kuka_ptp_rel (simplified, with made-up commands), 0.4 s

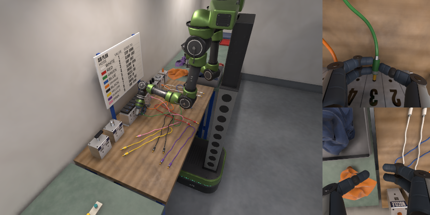R joints 29 -12 133 -38 -101 -134, 300 -421 173, -10 0 -99, 0 100 0, 26, tips 0 -22 130, 12 21 131, -12 21 131. L joints -3 0 99 -40 -97 -95, 465 268 44, 0 0 -100, 5 100 0, 7, tips 0 12 127, 12 -13 130, -12 -13 130. Torso joints 707. Base. Camera -145 1180 969, 34 -71 -62, -91 -41 -3

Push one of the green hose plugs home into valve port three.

R: GRIP(26.5)
L: GRIP(0.0)
